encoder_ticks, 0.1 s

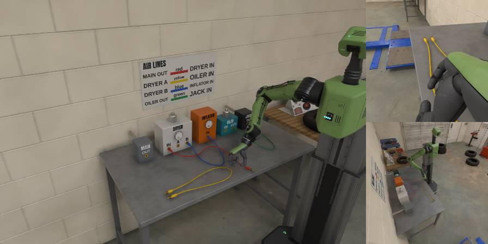R joints -44 62 121 -31 108, 357 -325 94, 29 44 -85, 82 -57 -1, 13, tips 17 27 106, 18 67 108, 7 44 74, -10 40 66. Torso joints 832. Base. Camera 1336 441 986, -55 -70 -45, -79 62 0
1553,2751,3428,1698,3274,13,17,27,106,18,67,108,7,44,74,-10,40,66,832,0,0,2048

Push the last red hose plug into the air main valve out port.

1474,2819,3356,1906,3164,13,17,27,106,18,67,108,7,44,74,-10,40,65,832,0,0,2048
